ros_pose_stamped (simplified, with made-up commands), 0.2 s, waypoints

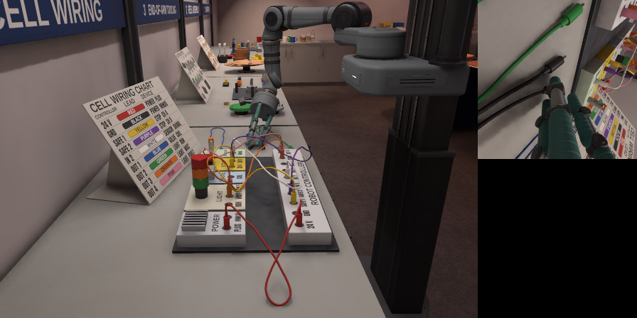R 446 -118 28, 29 75 -59, -69 59 41, 28. Base. Camera 458 1173 475, 3 -93 -37, -100 -2 -2
pose: {position: {x: 0.4459, y: -0.1177, z: 0.0282}, orientation: {x: -0.293, y: 0.843, z: 0.343, w: 0.293}}
gripper: {position: 0.0278}
base: {forward: 0.0000, left: 0.0000, turn_left: 0.000}

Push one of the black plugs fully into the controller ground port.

pose: {position: {x: 0.4463, y: -0.1152, z: 0.0207}, orientation: {x: -0.283, y: 0.842, z: 0.347, w: 0.302}}
